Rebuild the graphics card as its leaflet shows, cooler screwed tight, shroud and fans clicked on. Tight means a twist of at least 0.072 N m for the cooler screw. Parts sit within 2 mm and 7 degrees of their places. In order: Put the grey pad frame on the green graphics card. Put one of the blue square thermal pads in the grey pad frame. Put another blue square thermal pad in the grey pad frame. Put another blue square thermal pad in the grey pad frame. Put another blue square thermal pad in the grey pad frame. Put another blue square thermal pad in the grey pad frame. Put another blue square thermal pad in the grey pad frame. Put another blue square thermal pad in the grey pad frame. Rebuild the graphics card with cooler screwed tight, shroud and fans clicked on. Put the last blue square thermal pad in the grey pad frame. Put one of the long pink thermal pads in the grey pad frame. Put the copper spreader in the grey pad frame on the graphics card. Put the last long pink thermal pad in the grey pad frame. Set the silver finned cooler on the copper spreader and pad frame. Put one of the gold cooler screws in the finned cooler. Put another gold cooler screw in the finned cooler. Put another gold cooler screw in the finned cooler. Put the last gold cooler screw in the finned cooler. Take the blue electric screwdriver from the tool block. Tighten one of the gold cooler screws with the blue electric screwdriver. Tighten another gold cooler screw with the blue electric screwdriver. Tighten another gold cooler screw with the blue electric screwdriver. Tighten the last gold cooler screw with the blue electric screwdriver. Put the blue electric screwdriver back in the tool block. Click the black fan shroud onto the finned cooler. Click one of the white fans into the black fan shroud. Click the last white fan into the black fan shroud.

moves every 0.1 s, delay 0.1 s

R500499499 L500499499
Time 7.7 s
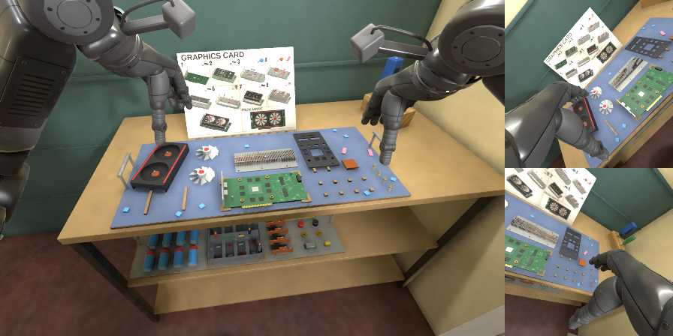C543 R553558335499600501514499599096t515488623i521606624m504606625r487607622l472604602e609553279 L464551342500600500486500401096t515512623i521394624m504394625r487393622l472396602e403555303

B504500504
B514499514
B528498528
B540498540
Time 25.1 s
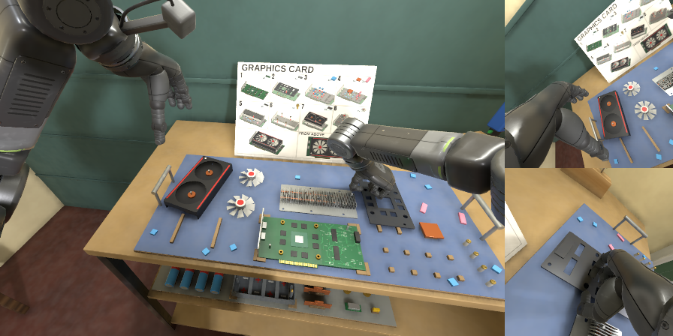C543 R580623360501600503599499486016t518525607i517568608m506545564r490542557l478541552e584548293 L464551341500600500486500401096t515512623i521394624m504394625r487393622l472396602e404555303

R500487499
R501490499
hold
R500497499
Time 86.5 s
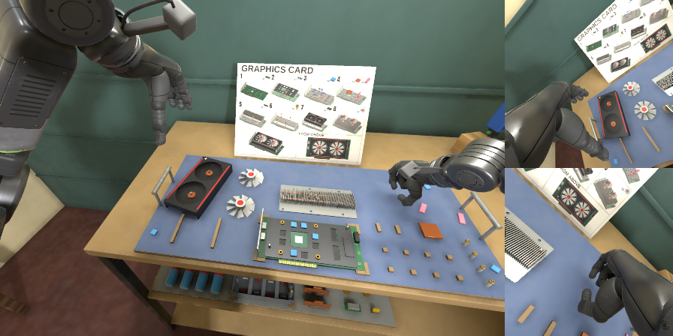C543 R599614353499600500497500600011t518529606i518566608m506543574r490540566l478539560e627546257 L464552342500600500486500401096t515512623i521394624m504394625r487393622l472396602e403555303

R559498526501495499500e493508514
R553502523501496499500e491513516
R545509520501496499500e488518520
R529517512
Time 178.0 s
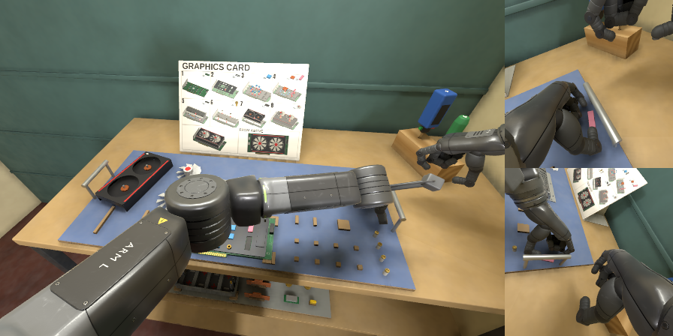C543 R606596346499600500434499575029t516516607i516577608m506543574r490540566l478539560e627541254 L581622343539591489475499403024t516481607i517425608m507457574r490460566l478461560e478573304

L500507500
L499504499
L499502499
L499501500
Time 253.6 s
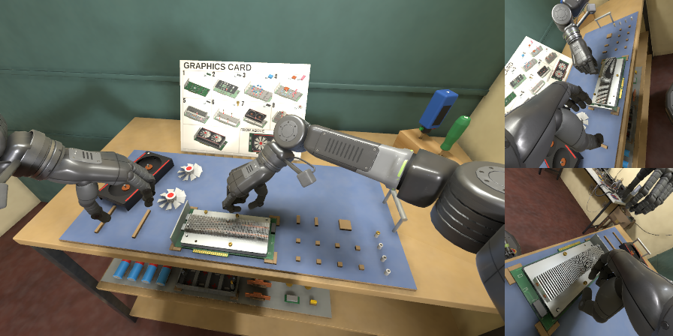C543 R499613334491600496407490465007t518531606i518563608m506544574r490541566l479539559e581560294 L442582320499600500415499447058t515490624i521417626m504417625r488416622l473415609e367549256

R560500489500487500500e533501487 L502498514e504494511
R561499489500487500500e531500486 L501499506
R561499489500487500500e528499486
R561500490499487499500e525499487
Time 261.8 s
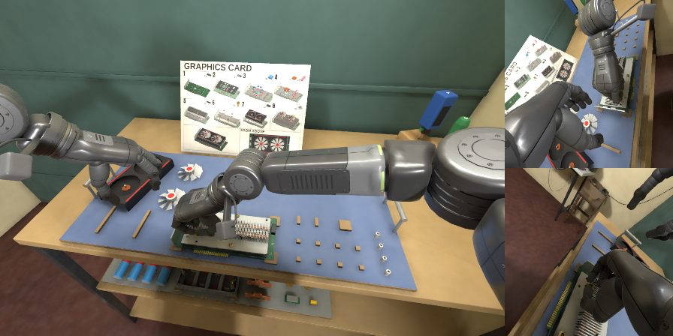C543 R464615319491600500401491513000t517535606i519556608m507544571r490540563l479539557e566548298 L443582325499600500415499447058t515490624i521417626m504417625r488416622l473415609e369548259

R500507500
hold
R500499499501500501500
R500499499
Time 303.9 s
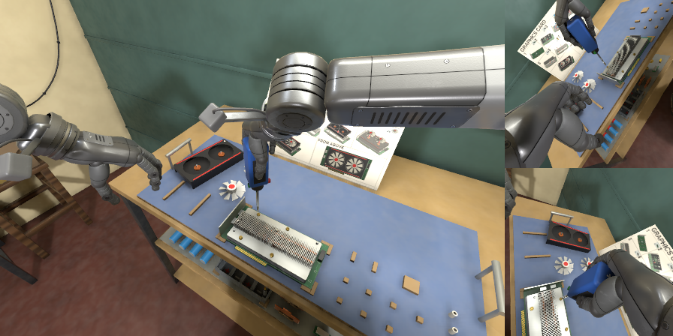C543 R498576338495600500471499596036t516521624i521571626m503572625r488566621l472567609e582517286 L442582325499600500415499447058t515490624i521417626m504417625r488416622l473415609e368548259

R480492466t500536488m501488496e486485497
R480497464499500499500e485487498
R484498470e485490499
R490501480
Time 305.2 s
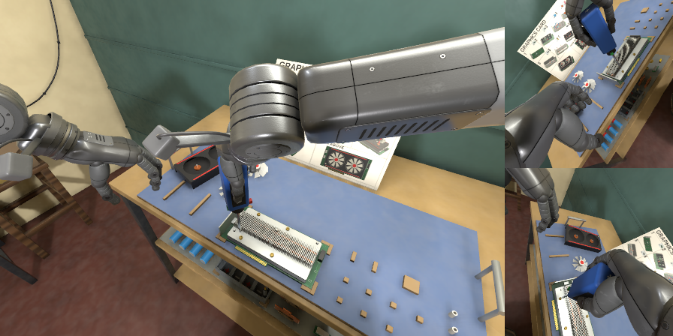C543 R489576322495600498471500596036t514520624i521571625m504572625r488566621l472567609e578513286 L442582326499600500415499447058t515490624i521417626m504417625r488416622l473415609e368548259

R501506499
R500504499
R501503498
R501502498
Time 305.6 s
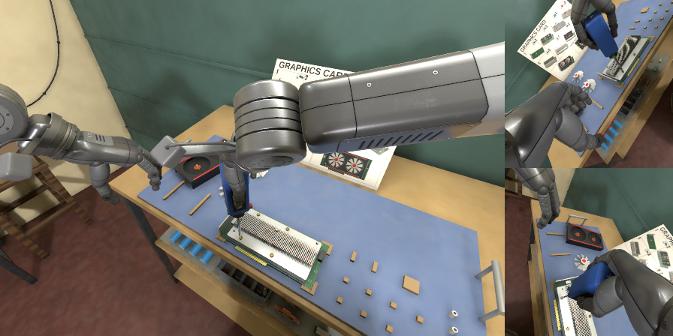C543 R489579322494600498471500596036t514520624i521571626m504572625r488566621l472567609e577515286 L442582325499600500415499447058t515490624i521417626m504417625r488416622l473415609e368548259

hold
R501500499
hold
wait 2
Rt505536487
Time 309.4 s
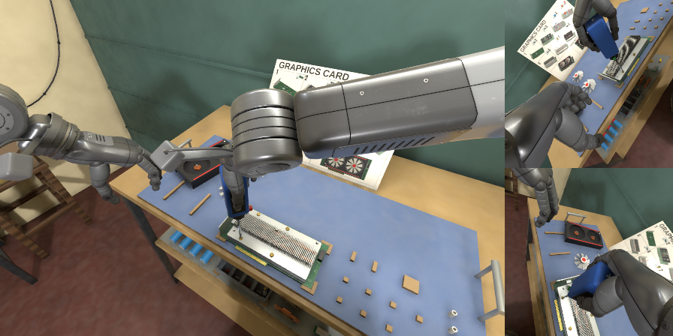C543 R489581322494600499475500597036t515520624i521571625m504572625r488566621l472567609e577515287 L442582326499600500415499447058t515490624i521417626m504417625r488416622l473415609e368548260

R501505498
hold
hold
hold
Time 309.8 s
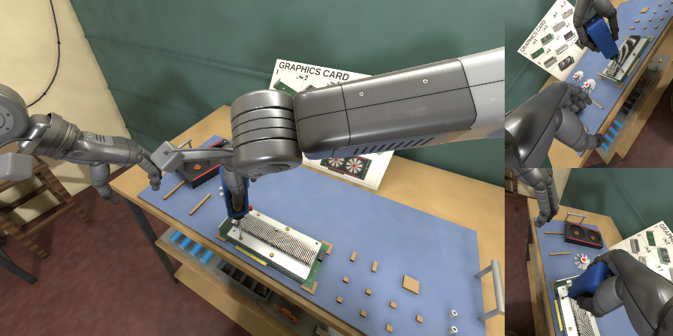C543 R489581322494600499475500597036t515520624i521571625m504572625r488566621l472567609e577515287 L442582326499600500415499447058t515490624i521417626m504417625r488416622l473415609e368548260

R501504499500501500500
hold
hold
R501504498499500500500
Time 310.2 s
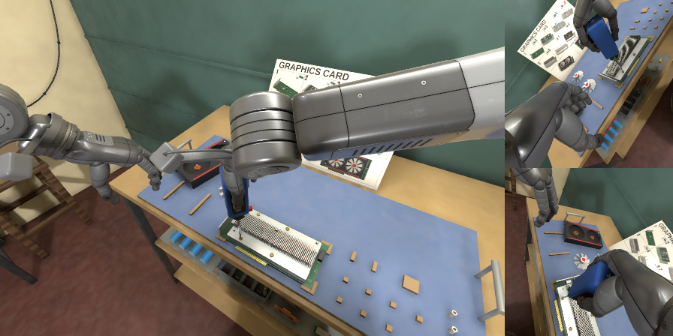C543 R489581322494600499475499597036t513520624i522570625m504572625r488567622l472567609e576515287 L442582326499600500415499447058t515490624i521417626m504417625r488416622l473415609e368548260

Rt505536487i498479493r501496499
R501498499500500500500
Rt510536488m500487496
Rt513536488i499481494
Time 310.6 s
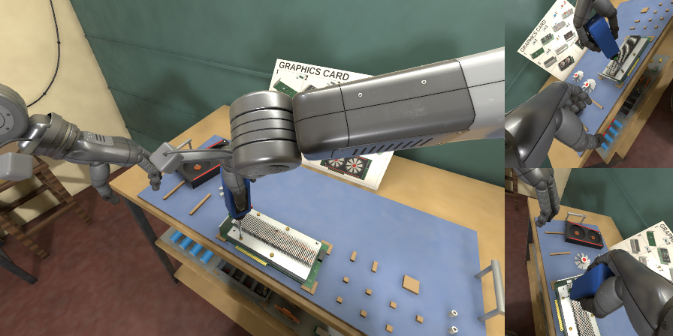C543 R489581322494600499474500597036t509520624i521570625m505573625r488567622l472567609e576515287 L442582326499600500415499447058t515490624i521417626m504417625r488416622l473415609e368548259

hold
hold
R501497499
R501496499500499500500
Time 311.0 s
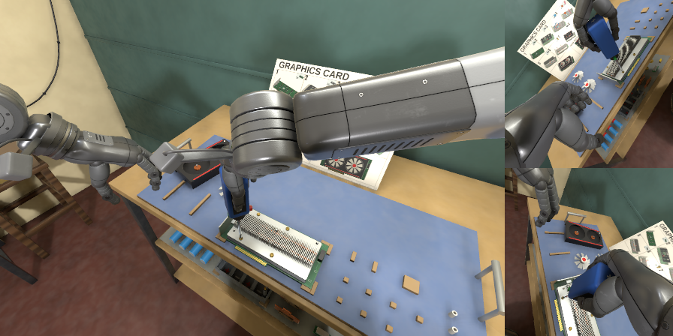C543 R489581322494600499474500597036t514520624i521570625m505572625r488565622l472567609e577515287 L442582326499600500415499447058t515490624i521417626m504417625r488416622l473415609e368548259

hold
R500495499501498501500
R500495499501498501500t508537487i499479493
R500494499501498500500
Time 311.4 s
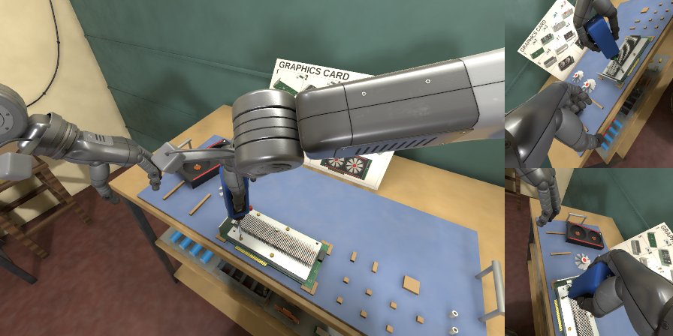C543 R489581322494600499472500596036t514520624i521570625m505572625r488565622l472567609e577515287 L442582325499600500415499447058t515490624i521417626m504417625r488416622l473415609e368548259

R501494499500498500500
R501494499500498500500
R501495499
Rr501501500
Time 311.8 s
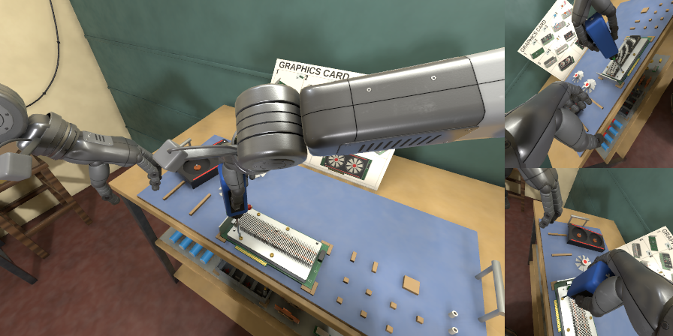C543 R489579322494600498469500595036t519521624i520572625m504571625r488563621l472567609e578515287 L442582325499600500415499447058t515490624i521417626m504417625r488416622l473415609e368548259

hold
Rt501536487i499477493r501502501
hold
R501496499
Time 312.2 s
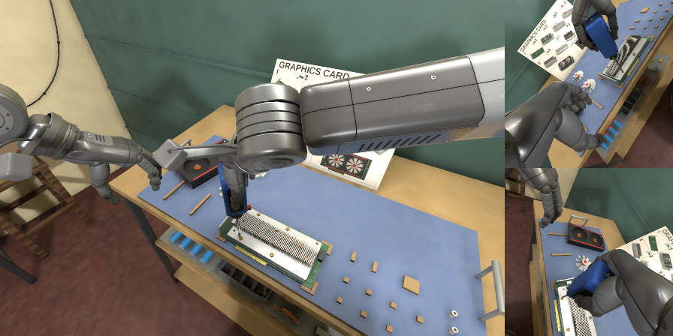C543 R489580322494600498469500595036t519521624i520572625m504572625r488563621l472567609e578515287 L442582325499600500415499447058t515490624i521417626m504417625r488416622l473415609e368548259

R501491499
R504486497t500535487r501503501
R509481493
R519483487500501500500
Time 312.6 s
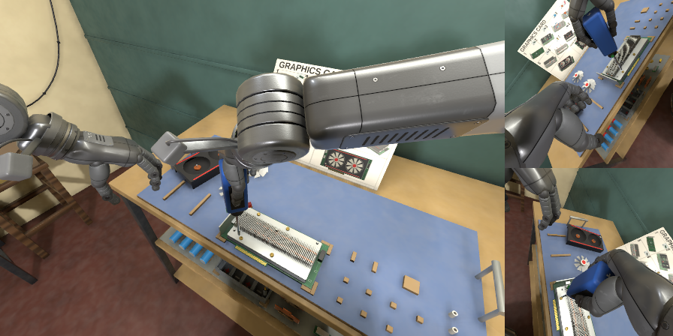C543 R491574320494600499469500595036t518521624i520572625m504572625r488564622l472567609e580514285 L442582325499600500415499447058t515490624i521417626m504417625r488416622l473415609e368548259

R530488481e528492484
R536494478500502500500e532493481
R533497479t500535488i500477493m500488496r501502500
R525499484499501500500
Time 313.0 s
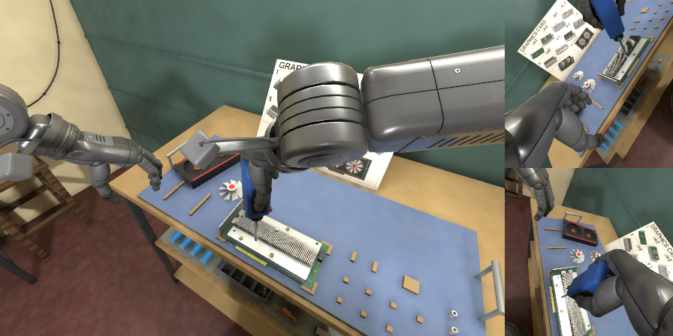C543 R502573314494600499471499596036t517521624i520572625m504572625r488565622l472567609e591511279 L442582326499600500415499447058t515490624i521417626m504417625r488416622l473415609e368548259

R515502490
R507503495r501499499
hold
Rt501535488r501497499
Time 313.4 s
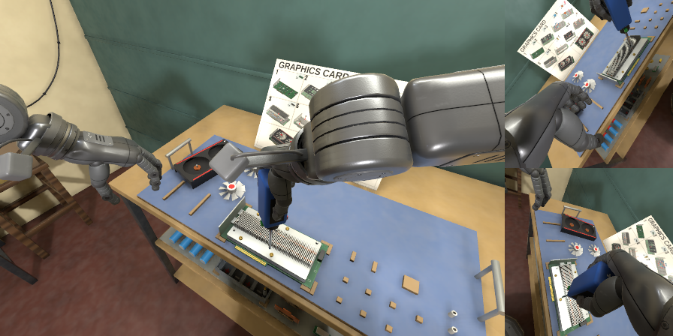C543 R506574311494600498472500596036t516521624i520572625m504572625r488565622l472567609e595513277 L442582326499600500415499447058t515490624i521417626m504417625r488416622l473415609e368548259

R501498498
hold
hold
R502502498
R503506498
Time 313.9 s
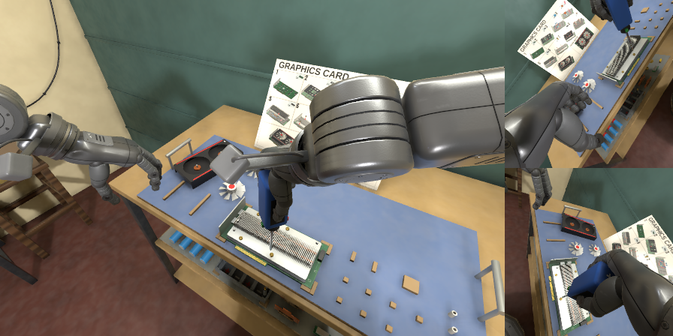C543 R506575311494600498472500596036t516521624i520572625m504572625r488565622l472567609e595513277 L442582326499600500415499447058t515490624i521417626m504417625r488416622l473415609e368548259

R503509498
R502508499
R501506499
R501505499
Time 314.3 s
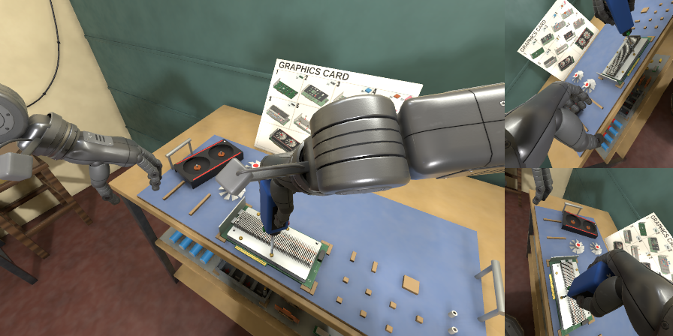C543 R507578311494600498472500596036t516521624i520572625m504572625r488565622l472567609e596515278 L442582326499600500415499447058t515490624i521417626m504417625r488416622l473415609e368548259

R501503498
R501502498
hold
hold
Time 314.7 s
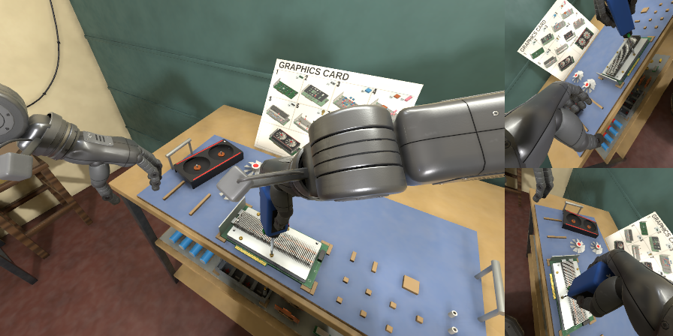C543 R507580311494600498472500596036t516521624i520572625m504572625r488565621l472567609e596515278 L442582326499600500415499447058t515490624i521417626m504417625r488416622l473415609e368548259

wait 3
R501500499
R501502499
R501503498
R501504498500501500500t500535487
hold
R501504499
hold
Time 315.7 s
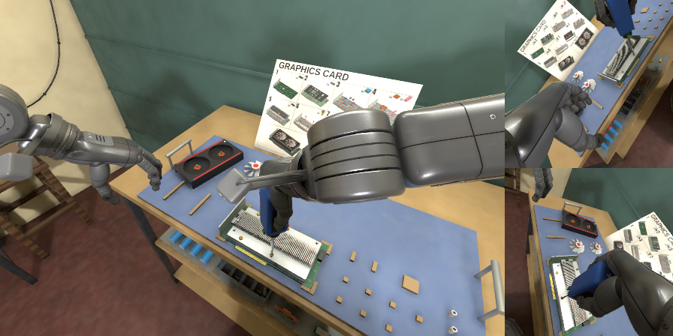C543 R507580311494600499472499596036t514521624i520571625m504572625r488565621l472567609e595516279 L442582326499600500415499447058t515490624i521417626m504417625r488416622l473415609e368548260

R501505499
hold
R501504498
hold
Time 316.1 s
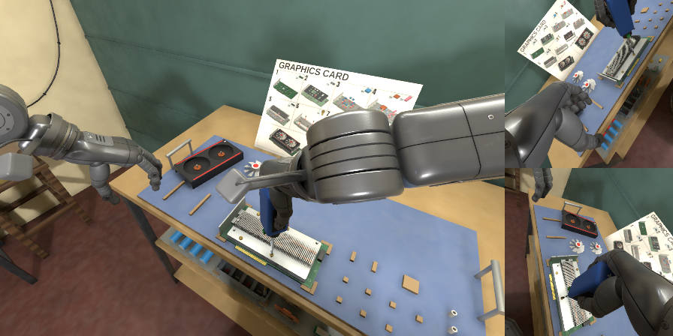C543 R507580311494600499472499596036t514521624i520571625m504572625r488565621l472567609e595516279 L442582326499600500415499447058t515490624i521417626m504417625r488416622l473415609e368548260

R501504498499501500500
hold
hold
hold
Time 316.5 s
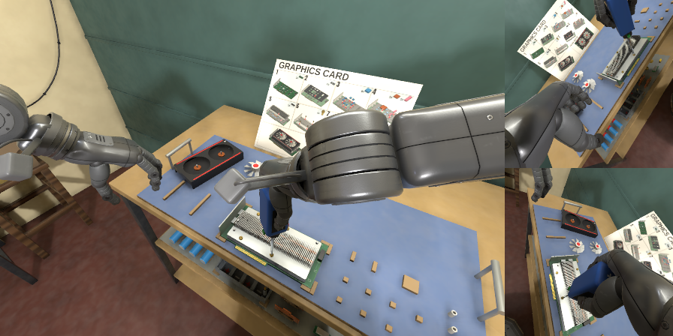C543 R507580311494600499473499596036t514521624i520571625m504572625r488565621l472567609e595515279 L442582326499600500415499447058t515490624i521417626m504417625r488416622l473415609e368548260

hold
R501505499t503535488i500479494r501496499
hold
hold
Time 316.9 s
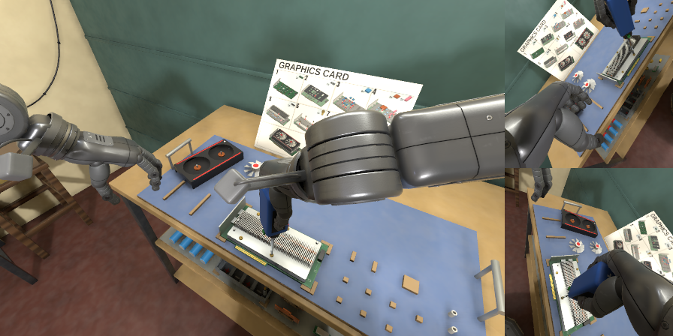C543 R506580311494600499473499596036t514521624i521571625m504572625r488565621l472567609e595516279 L442582326499600500415499447058t515490624i521417626m504417625r488416622l473415609e368548260

R502504498499501500500
hold
hold
hold
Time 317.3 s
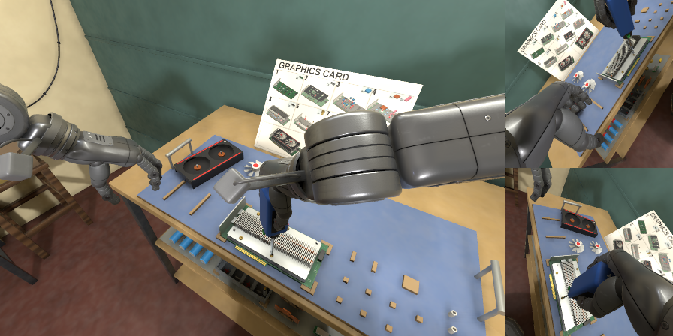C543 R507580311494600499474499597036t514521624i521571625m504572625r488565621l472567609e595516279 L442582326499600500415499447058t515490624i521417626m504417625r488416622l473415609e368548260

R501505499
hold
hold
R502504498
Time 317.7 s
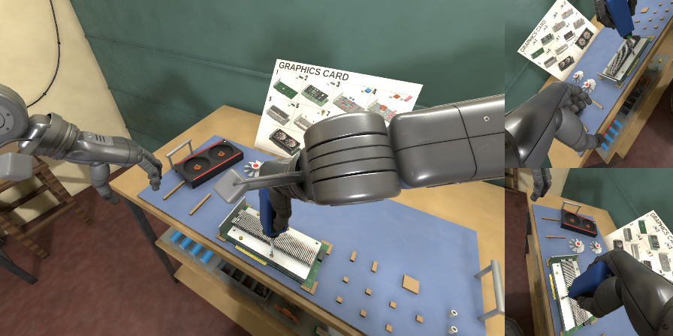C543 R506581311494600499474499596036t514521624i521571625m504572625r488565621l472567609e595516279 L442582326499600500415499447058t515490624i521417626m504417625r488416622l473415609e368548260

R502504498499501500500
hold
hold
hold
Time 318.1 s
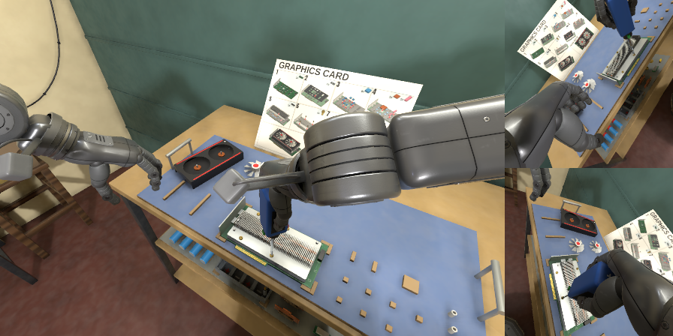C543 R507581311494600499474500597036t514521624i521571625m504572625r488565621l472567609e595516279 L442582326499600500415499447058t515490624i521417626m504417625r488416622l473415609e368548260

R501505499
Rt504535488
hold
R502504498499501500500
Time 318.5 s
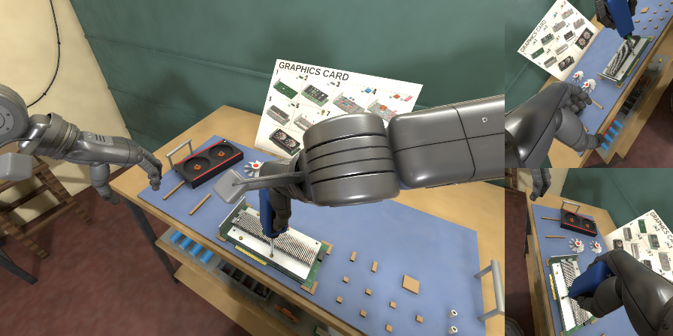C543 R506581311494600499474499597036t515521624i521571625m504572625r488564621l472567609e594516280 L442582326499600500415499447058t515490624i521417626m504417625r488416622l473415609e368548260

hold
Rr501498500
hold
R501505499
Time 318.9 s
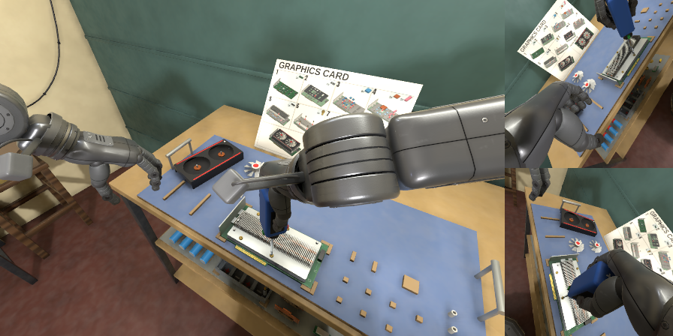C543 R507581311494600499475500597036t515521624i521571625m504572625r488564621l472567609e594516279 L442582326499600500415499447058t515490624i521417626m504417625r488416622l473415609e368548260

Rr501499500
hold
R502504498499501500500
hold
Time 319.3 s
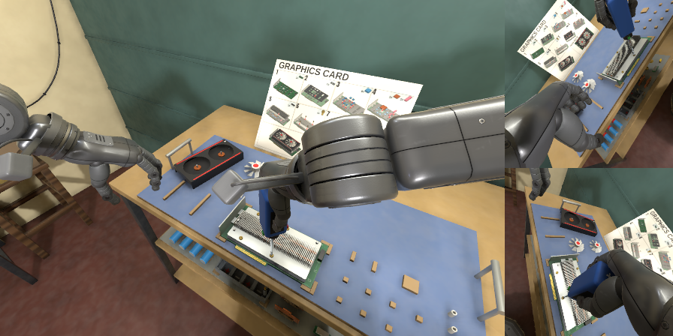C543 R506581311494600499475500597036t515521624i521571625m504572625r488565622l472567609e594516280 L442582326499600500415499447058t515490624i521417626m504417625r488416622l473415609e368548260

R501498500500500500500
Rt507535488r501496499
Rm499486496r501494498
Rt512536488
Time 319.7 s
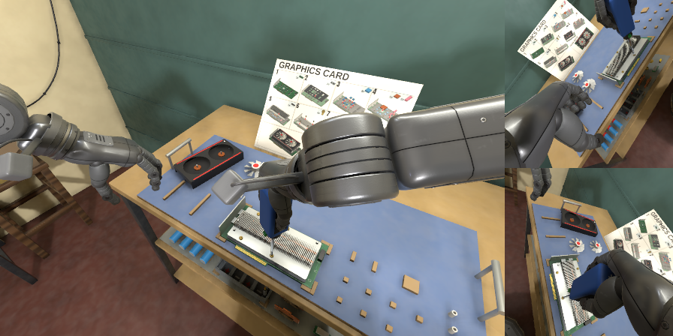C543 R506581311494600499474500597036t511521624i521570625m504573625r488566622l472567609e594516279 L442582326499600500415499447058t515490624i521417626m504417625r488416622l473415609e368548259

hold
Rr501498499
R501498499500500500500
R501497499
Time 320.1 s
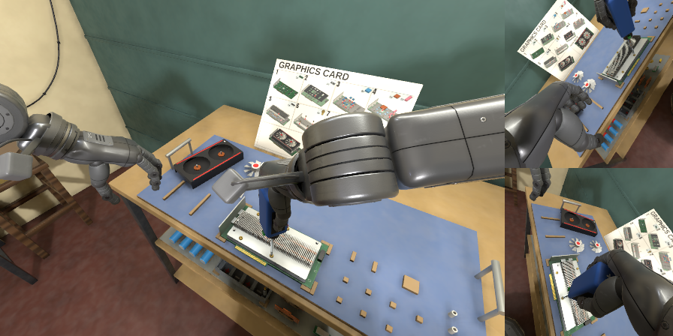C543 R506581311494600499475500597036t514520624i521571625m504572625r488564621l472567609e594516279 L442582326499600500415499447058t515490624i521417626m504417625r488416622l473415609e368548259

R501496499500499500500
R501496499501498500500
R501495499
R501495499501498500500
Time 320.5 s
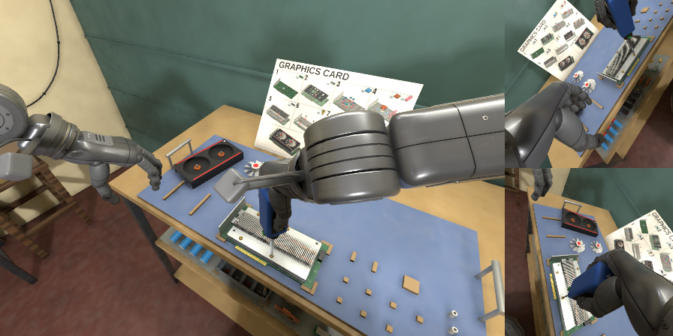C543 R507581311494600498472500596036t514520624i521571625m504572625r488564621l472567609e595516279 L442582326499600500415499447058t515490624i521417626m504417625r488416622l473415609e368548259

R500494499500498500500
hold
R500495499500499500500
R501496498
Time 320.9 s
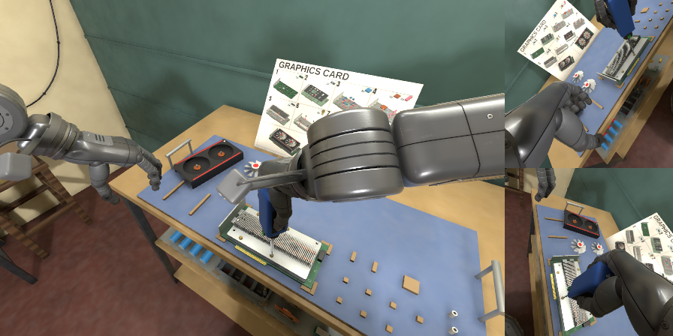C543 R506580311494600498470500595036t517521624i521571625m503572625r488563621l472567609e595516279 L442582325499600500415499447058t515490624i521417626m504417625r488416622l473415609e368548259

Ri499478493r500501500
hold
hold
R501494499t502535487
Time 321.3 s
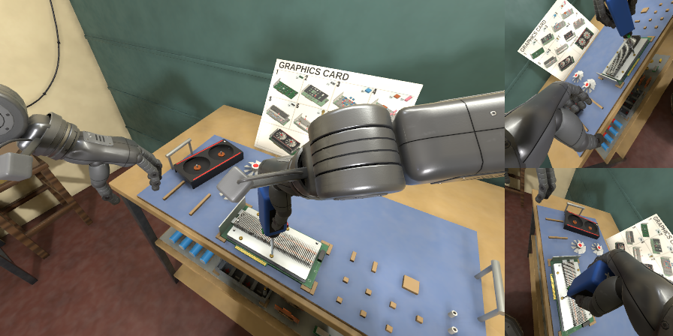C543 R506580311494600498470500595036t518521624i520572625m503572625r488563621l472567609e596516279 L442582326499600500415499447058t515490624i521417626m504417625r488416622l473415609e368548259

R501488499
R501481499t501535487
R501478499
R501474499
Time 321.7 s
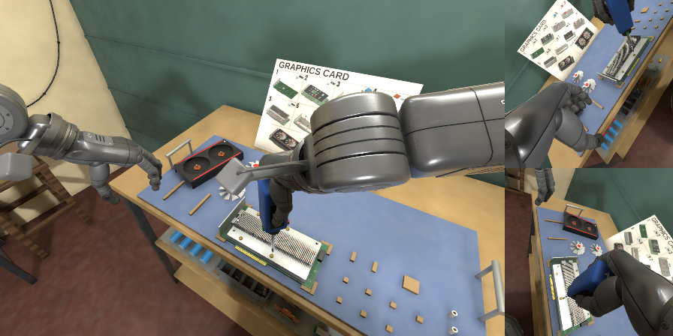C543 R506574311494600498470500595036t518521624i520572625m503572625r488563621l472567609e596514277 L442582326499600500415499447058t515490624i521417626m504417625r488416622l473415609e368548259

R501473499e500488492
R501481498t500535488r501500500e500491494
Re500495497
hold
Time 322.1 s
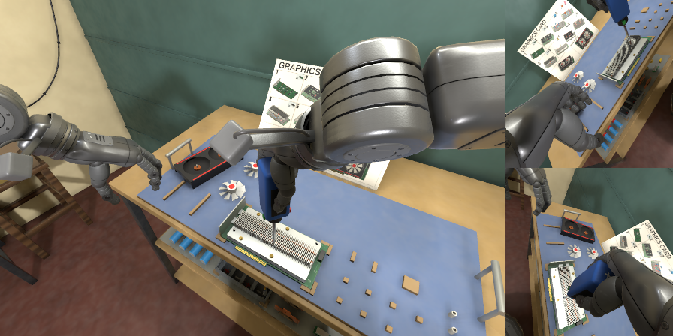C543 R507567311494600498470500595036t517521624i520572625m503572625r488563621l472567609e596511275 L442582326499600500415499447058t515490624i521417626m504417625r488416622l473415609e368548259

hold
hold
B501500500
B508497501
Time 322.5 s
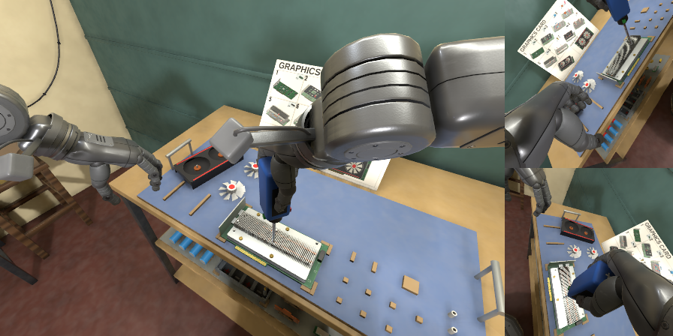C543 R507568311494600498470500595036t516521624i520572625m503572625r488564621l472567609e596511275 L442582326499600500415499447058t515490624i521417626m504417625r488416622l473415609e368548259

B518492503
B523489504
Rt500535488r501500500 B517492503
hold
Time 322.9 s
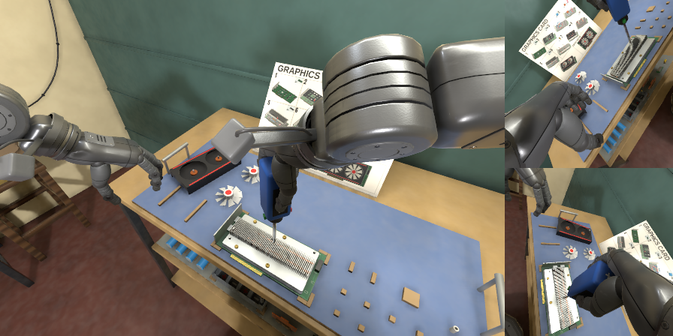C543 R506568311494600497470501595036t516521624i520572625m503572625r488564621l472567609e595511273 L442582325499600499415498447058t515490624i521417626m504417625r488416622l473415609e367547257

hold
hold
hold
hold
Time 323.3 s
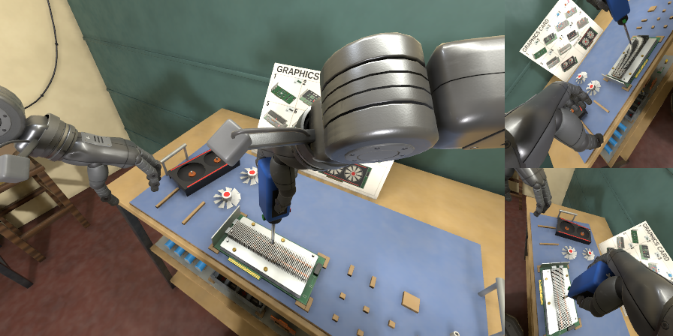C542 R506567311494600499470500595036t515521624i520572625m503572625r488564621l472567609e597511276 L442582326500600500415500447058t515490624i521417626m504417625r488416622l473415609e369548260

hold
R502498501
hold
hold
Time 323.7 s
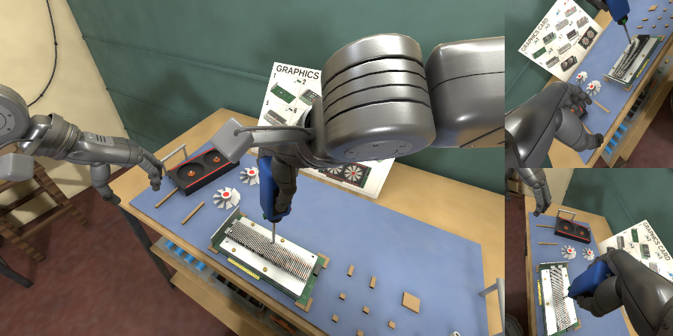C543 R506568311494600498470500595036t515521624i520572625m503572625r488564621l472567609e596511275 L442582326499600500415499447058t515490624i521417626m504417625r488416622l473415609e368548259

hold
hold
R502494500
R503487499
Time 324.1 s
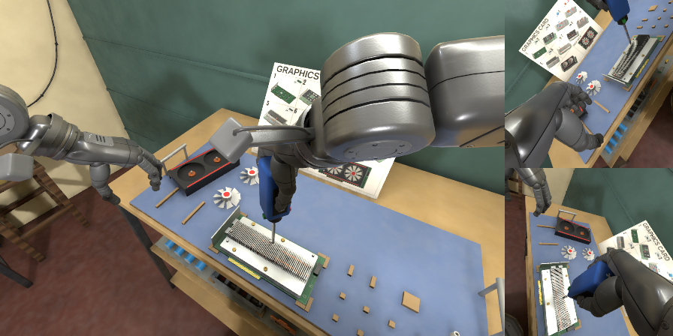C543 R507567311494600498470500595036t515521624i520572625m503572625r488564621l472567609e596511275 L442582326499600500415499447058t515490624i521417626m504417625r488416622l473415609e368548259

R506477499500501500500
R512471499500502500500
R527468500500503500500
R542471501500503500500
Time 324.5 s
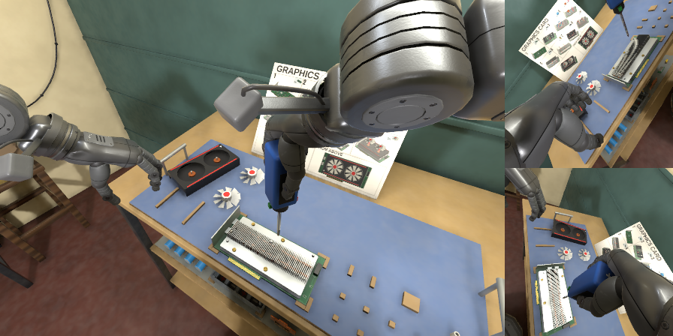C543 R512557312494600498472500596036t515521624i520572625m503572625r488564621l472567609e600509270 L442582326499600500415499447058t515490624i521417626m504417625r488416622l473415609e368548259

R555481498500504500500e539508468
R561490495500505500500e542514464
R562497489500505500500e543519460
R562498486500504500500e541524458
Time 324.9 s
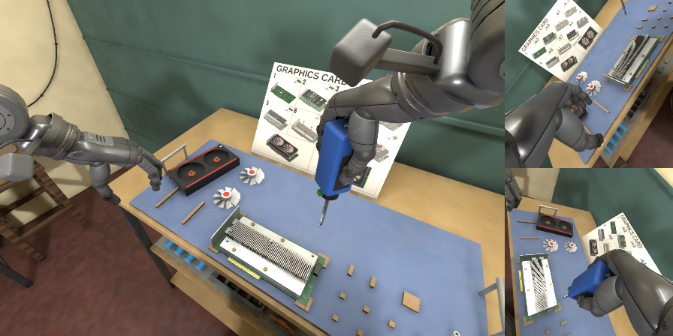C543 R537553310494600499479500598036t515521624i520572625m503573625r488564621l472567609e616514257 L442582326499600500415499447058t515490624i521417626m504417625r488416622l473415609e368548259

R563498486500504500500e537527456
R563498489500505500500e532529457
R564499493500505499500e527530459
R563499496500504499500e520527462
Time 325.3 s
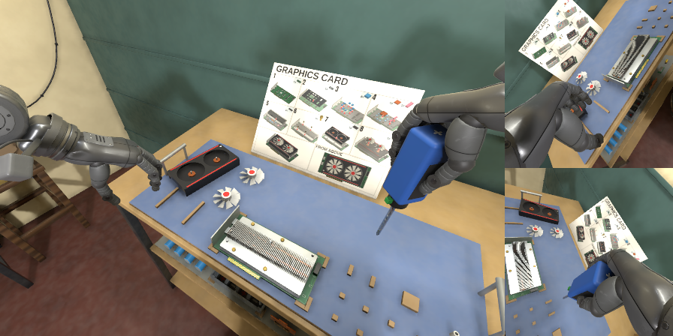C543 R562553307493600500485499599036t515521624i520572625m503573625r488564621l472567609e630526240 L442582326499600500415499447058t515490624i521417626m504417625r488416622l473415609e368548260

R563499498499504500500
R563499500499505500500
R563498502500505500500
R563498504500505499500
